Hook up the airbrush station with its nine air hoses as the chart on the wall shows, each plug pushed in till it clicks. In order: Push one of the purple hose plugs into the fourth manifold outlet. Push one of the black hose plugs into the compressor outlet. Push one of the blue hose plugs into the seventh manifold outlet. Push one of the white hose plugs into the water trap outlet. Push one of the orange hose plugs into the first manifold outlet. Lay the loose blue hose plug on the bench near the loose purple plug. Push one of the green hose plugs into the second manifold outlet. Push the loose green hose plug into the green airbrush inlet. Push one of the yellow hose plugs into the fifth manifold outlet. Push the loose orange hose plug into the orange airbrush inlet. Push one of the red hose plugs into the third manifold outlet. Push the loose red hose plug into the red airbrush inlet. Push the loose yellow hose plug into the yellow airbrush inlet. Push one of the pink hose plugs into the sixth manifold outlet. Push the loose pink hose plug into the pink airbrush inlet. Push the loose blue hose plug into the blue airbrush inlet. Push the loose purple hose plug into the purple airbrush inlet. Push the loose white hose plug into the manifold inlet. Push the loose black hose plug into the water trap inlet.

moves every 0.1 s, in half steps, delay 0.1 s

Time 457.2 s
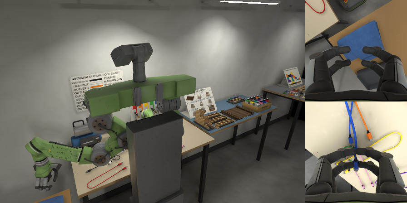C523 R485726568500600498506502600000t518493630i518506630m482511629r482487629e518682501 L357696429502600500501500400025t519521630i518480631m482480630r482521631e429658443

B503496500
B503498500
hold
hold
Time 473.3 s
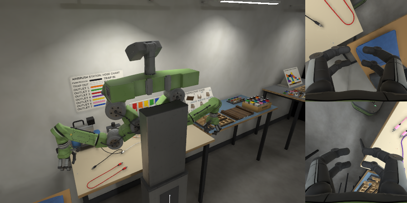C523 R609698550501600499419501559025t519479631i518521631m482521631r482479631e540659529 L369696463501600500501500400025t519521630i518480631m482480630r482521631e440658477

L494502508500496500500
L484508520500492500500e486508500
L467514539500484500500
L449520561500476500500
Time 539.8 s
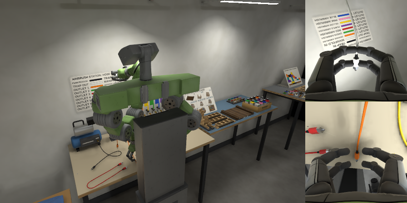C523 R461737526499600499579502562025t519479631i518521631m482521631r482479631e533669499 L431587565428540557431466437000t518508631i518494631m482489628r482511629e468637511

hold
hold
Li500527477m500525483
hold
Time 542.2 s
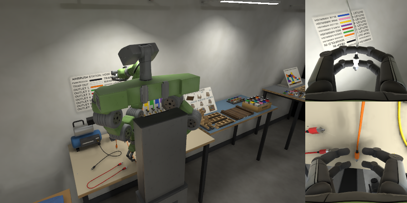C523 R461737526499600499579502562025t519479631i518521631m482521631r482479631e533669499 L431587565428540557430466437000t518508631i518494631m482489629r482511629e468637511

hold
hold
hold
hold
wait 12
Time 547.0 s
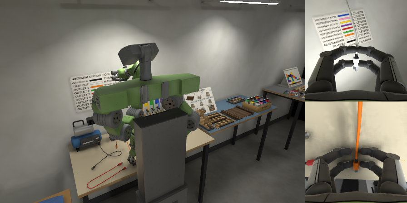C523 R461748527498600502581501558015t519484631i518515631m482515631r482485631e534673499 L431587565428540557430466437000t518508631i518494631m482489629r482511629e468637511

Rt500503500i500495500m500499500r500500499
Rt500504500i500495500m500500499r500500499
Rt500504500i500495500
Rt500504500i500495500
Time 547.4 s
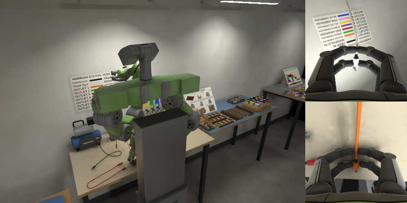C523 R462748527498600502581501558005t519488631i518509631m482514631r482485631e534672499 L431587565428540557430466437000t518508631i518494631m482489629r482511629e468637511

Rt500504500i500495500
Rt500504500i500495500
Rt500505499i500494499
R500498498t500504496i500493495m500494497r500506497
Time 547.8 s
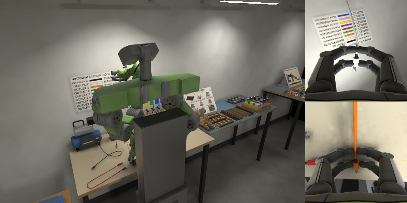C523 R461748527498600502581501558001t519490632i518507632m482515631r482485631e534673499 L431587565428540557430466437000t518508631i518494631m482489629r482511629e468637512

R500496496t500511491i500482487m500483490r500517490
R500492496t500517486i500474478m500475483r500525483
R500486498t500519486i500473478m500474482r500526482
R500480498t500518487
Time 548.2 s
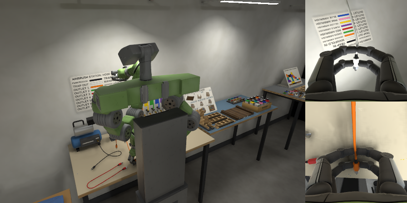C523 R462747527498600502581501558000t519491629i518506629m482506626r482494626e534672499 L431587565428540557430466437000t518508631i518494631m482489629r482511629e468637511

R500474498t500516490i500476483m500485491r500515491
R500472498t500512493i500480488m500490494r500510495
R500476500t500508496i500485493m500495498r500505499
R498486500i500486493r500504498
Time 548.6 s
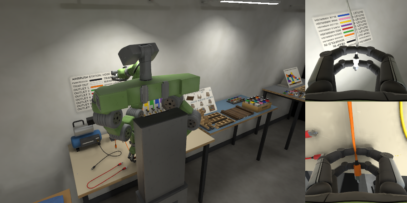C523 R462741527497600502581501558000t519491630i518506630m482506627r482495626e535671498 L431587565428540557430466437000t518508631i518494631m482489629r482511629e468637511

Rt500509495i500485492r500505498
hold
Rt500510494m500494496
hold
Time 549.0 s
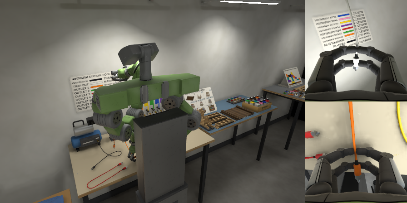C523 R462740527498600502581501558000t519491631i518506631m482506627r482494627e535670498 L431587565428540557430466437000t518508631i518494631m482489629r482511629e468637512

hold
hold
hold
hold
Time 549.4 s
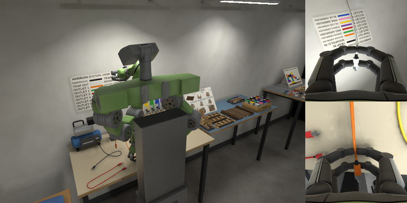C523 R462741527498600502581501558000t519491631i518506631m482506627r482494627e535670498 L431587565428540557430466437000t519508631i518494631m482489629r482511629e468637511

hold
hold
R498498496t500510495m500494497
R498496496t500504497i500493495m500499499r500500499
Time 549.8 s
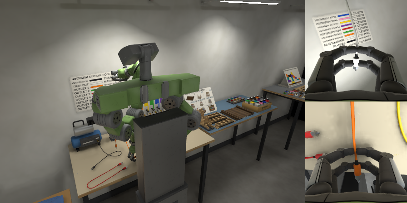C523 R462741527498600502581501558000t519491631i518506631m482506627r482494627e535670498 L431587565428540557430466437000t519508631i518494631m482489629r482511629e468637511

R500494498t500495499i500505499m500508502r500491503
R500492498t500489500i500513500m500514503r500486504
R500492498t500488501i500515500m500513503r500487503
R500492498t500492501i500512501
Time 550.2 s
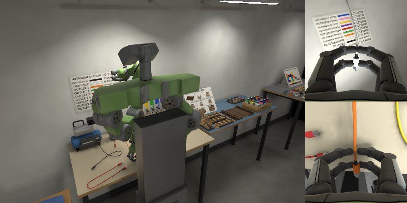C523 R461739527498600502581501558013t519484630i518513630m482514630r482485630e535670498 L431587565428540557430466437000t519508631i518494631m482489629r482511629e468637512

R500492498t500498500i500505500
R498492498
R498492498
R500494498
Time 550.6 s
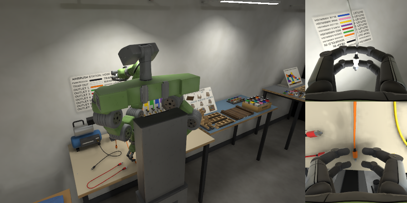C523 R461738527498600502581501558025t519479631i518521630m482520631r482480630e535670498 L431587565428540557430466437000t519508631i518494631m482489629r482511629e468637512

R500496496
R500496496
hold
hold
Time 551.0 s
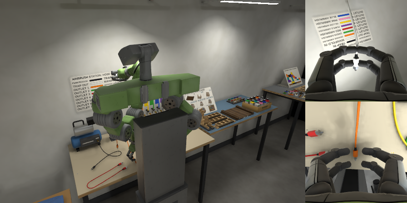C523 R462737527498600502581501558025t519480631i518521630m482520631r482480630e535669498 L431587565428540557430466437000t519508631i518494631m482489629r482511629e468637511

hold
hold
hold
hold
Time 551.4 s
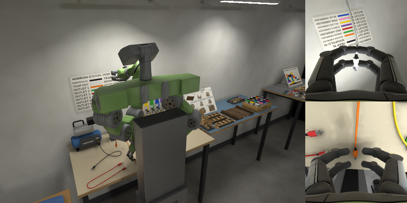C523 R462737527498600502581501558025t519480631i518521630m482520631r482480630e535669498 L431587565428540557430466437000t519508631i518494631m482489629r482511629e468637511

hold
hold
hold
hold
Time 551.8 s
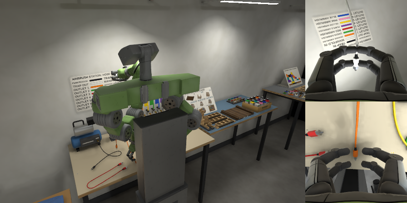C523 R462737527498600502581501558025t519480631i518521630m482520631r482480630e535669498 L431587565428540557430466437000t519508631i518494631m482489629r482511629e468637511

hold
hold
hold
hold
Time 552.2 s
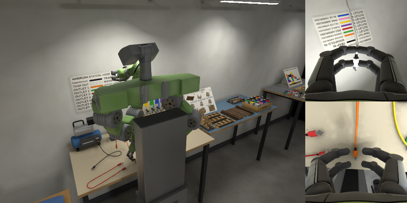C523 R462737527498600502581501558025t519480631i518521630m482520631r482480630e535669498 L431587565428540557430466437000t519508631i518494631m482489629r482511629e468637511

hold
hold
hold
hold
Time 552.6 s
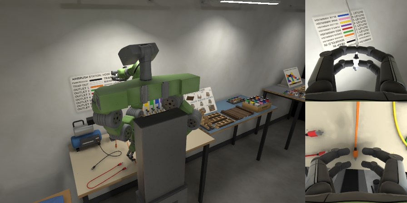C523 R462737527498600502581501558025t519480631i518521630m482520631r482480630e535669498 L431587565428540557430466437000t519508631i518494631m482489629r482511629e468637511

hold
hold
hold
hold
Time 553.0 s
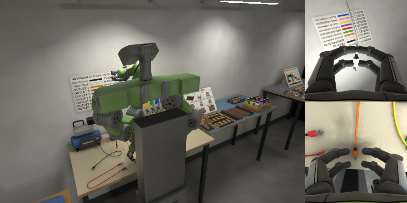C523 R462737527498600502581501558025t519480631i518521630m482520631r482480630e535669498 L431587565428540557430466437000t519508631i518494631m482489629r482511629e468637511

hold
hold
hold
hold
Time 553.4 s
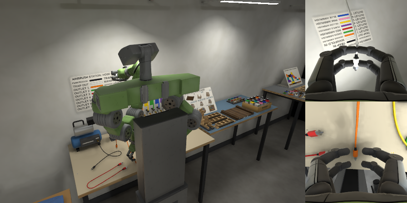C523 R462737527498600502581501558025t519480631i518521630m482520631r482480630e535669498 L431587565428540557430466437000t519508631i518494631m482489629r482511629e468637511

hold
hold
hold
hold
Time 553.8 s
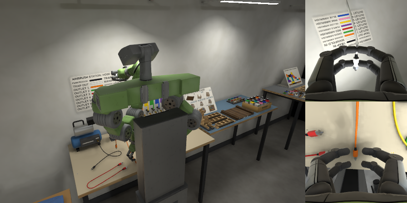C523 R462737527498600502581501558025t519480631i518521630m482520631r482480630e535669498 L431587565428540557430466437000t519508631i518494631m482489629r482511629e468637511

R496508500500502500500
R494518504498504500500
R494530506498504498500
R494538504498504498500
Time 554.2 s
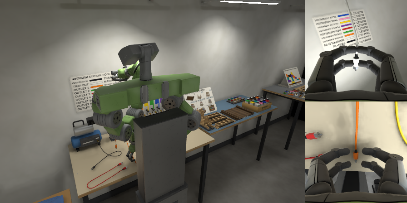C523 R461740528498600501583501556025t519480631i518521630m482520631r482480630e534670499 L431587565428540557430466437000t519508631i518494631m482489629r482511629e468637512

R496538502
R498532500t500505500i500497500m500497500r500503500
R500524498500500500500t500507500i500495500m500495500r500505500
R500514496m500495500
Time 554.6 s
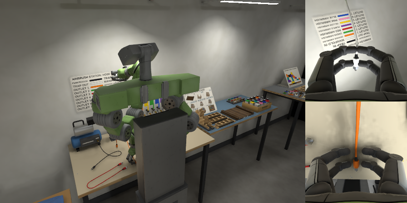C523 R460748528499600500583501555022t519482631i518520630m482519631r482481630e531673500 L431587565428540557430466437000t519508631i518494631m482489629r482511629e468637512

Ri500495500m500495500r500505500
Rt500502500i500495500m500495500r500505500
R502504498
Rt500502500i500495500m500501500r500499500
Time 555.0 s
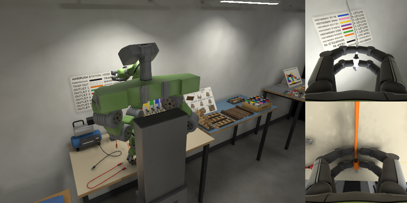C523 R460748528499600500583501555011t519487630i518514630m482514630r482486630e531673500 L431587565428540557430466437000t519508631i518494631m482489629r482511629e468637511

Rt500503500i500495500
hold
Rt500503501i500496501
Rt500503501i500496501
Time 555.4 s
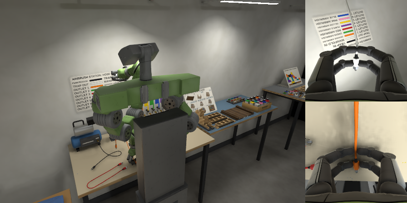C523 R460748528499600500583501555003t519490630i518509630m482515630r482485630e531673500 L431587565428540557430466437000t519508631i518494631m482489629r482511629e468637511

Ri500495501
Rt500504500i500495500
R502502496t500502498i500495497m500496498r500504498
R502498496t500509493i500485489m500485492r500515492
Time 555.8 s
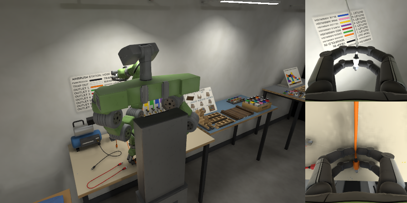C523 R460748528498600500583501555001t519491631i518508631m482515630r482484630e531673500 L431587565428540557430466437000t519508631i518494631m482489629r482511629e468637512

R502492496t500515488i500476481m500477485r500523485
R500486498t500517488i500475480m500477485r500523485
R500478498t500516489i500476482r500522486
R500474496
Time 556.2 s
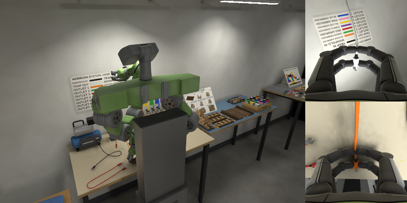C523 R460746528499600500583501555000t519493629i518506629m482512628r482487628e531673500 L430587565428540557430466437000t519508631i518494631m482489629r482511629e468637512

R502474496t499516488i500476481m500477484r500524484
R500476498i500476481r500525483
Rm500476483
hold
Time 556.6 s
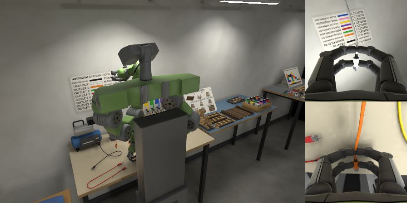C523 R460741528499600500583501555000t518494629i518504629m482511629r482487629e532671499 L431587565428540557430466437000t519508631i518494631m482489629r482511629e468637511

R500498498t501515488
R500498498
hold
hold
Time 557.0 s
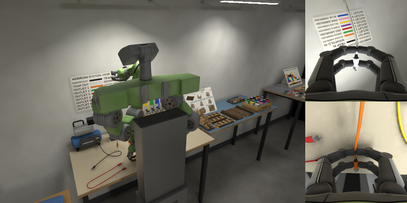C523 R460741528499600500583501555000t518494629i518504629m482511629r482487629e532671499 L431587565428540557430466437000t519508631i518494631m482489629r482511629e468637512

hold
hold
hold
hold
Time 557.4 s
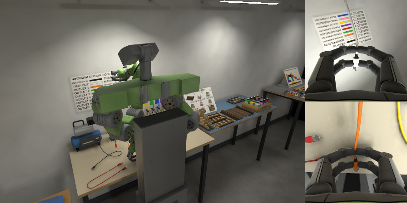C523 R460741528499600500583501555000t518494629i518504629m482511629r482487629e532671499 L431587565428540557430466437000t519508631i518494631m482489629r482511629e468637511

hold
hold
hold
hold
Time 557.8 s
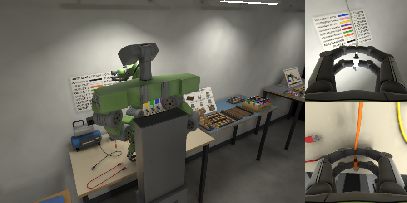C523 R460741528499600500583501555000t518494629i518504629m482511629r482487629e532671499 L431587565428540557430466437000t519508631i518494631m482489629r482511629e468637511

hold
hold
hold
hold
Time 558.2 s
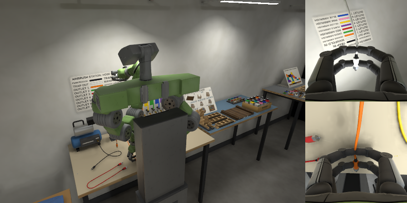C523 R460741528499600500583501555000t518494629i518504629m482511629r482487629e532671499 L431587565428540557430466437000t519508631i518494631m482489629r482511629e468637511

hold
hold
hold
hold
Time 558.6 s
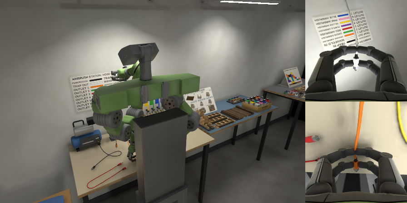C523 R460741528499600500583501555000t518494629i518504629m482511629r482487629e532671499 L431587565428540557430466437000t519508631i518494631m482489629r482511629e468637511

hold
hold
hold
hold
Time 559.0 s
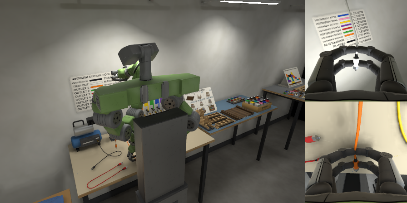C523 R460741528499600500583501555000t518494629i518504629m482511629r482487629e532671499 L431587565428540557430466437000t519508631i518494631m482489629r482511629e468637511

hold
hold
hold
Rt500516488
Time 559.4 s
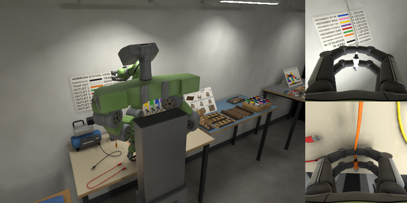C523 R460741528499600500583501555000t518494629i518504629m482511629r482487629e532671499 L431587565428540557430466437000t519508631i518494631m482489629r482511629e468637511

hold
hold
Ri500476481
hold
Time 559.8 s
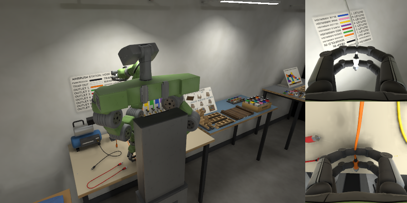C523 R460741528499600500583501555000t518494629i518504629m482511629r482487629e532671499 L431587565428540557430466437000t519508631i518494631m482489629r482511629e468637511

hold
Rr500526483
hold
hold
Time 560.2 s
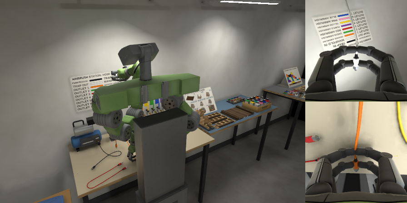C523 R460741528499600500583501555000t518494629i518504629m482511629r482487629e532671499 L431587565428540557430466437000t519508631i518494631m482489629r482511629e468637511

hold
hold
hold
hold
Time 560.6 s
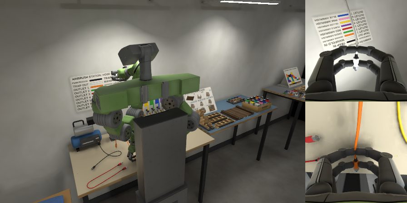C523 R460741528499600500583501555000t518494629i518504629m482512629r482487629e532671499 L431587565428540557430466437000t519508631i518494631m482489629r482511629e468637511

hold
hold
hold
hold
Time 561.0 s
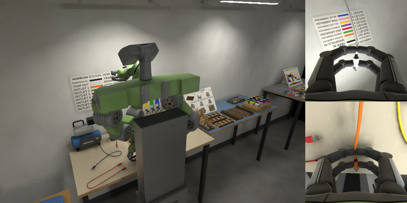C523 R460741528499600500583501555000t518494629i518504629m482512629r482487629e532671499 L431587565428540557430466437000t519508631i518494631m482489629r482511629e468637511

hold
hold
hold
hold
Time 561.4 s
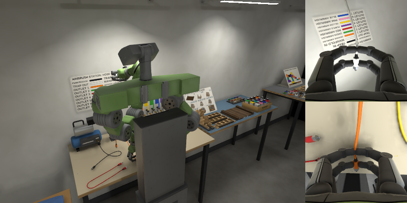C523 R460741528499600500583501555000t518494629i518504629m482512629r482487629e532671499 L431587565428540557430466437000t519508631i518494631m482489629r482511629e468637511

hold
hold
hold
hold
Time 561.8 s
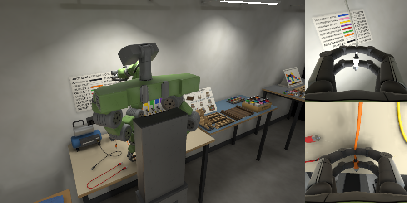C523 R460741528499600500583501555000t518494629i518504629m482512629r482487629e532671499 L431587565428540557430466437000t519508631i518494631m482489629r482511629e468637511

hold
hold
hold
hold
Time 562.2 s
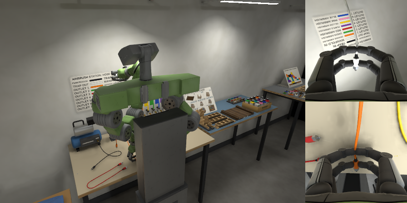C523 R460741528499600500583501555000t518494629i518504629m482512629r482487629e532671499 L431587565428540557430466437000t519508631i518494631m482489629r482511629e468637511

hold
hold
hold
hold
